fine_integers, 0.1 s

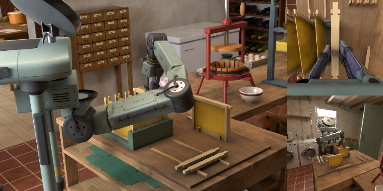R 534 331 1017, -13 23 -97, 87 49 0, 26. Base. Camera 242 -1408 1583, 14 94 -31, 99 -16 -5
53414,33074,101662,-14710,-25105,-1943,2638,0,0,0

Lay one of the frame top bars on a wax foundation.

53410,33078,101662,-14711,-25126,-1925,3324,-5,-1,0
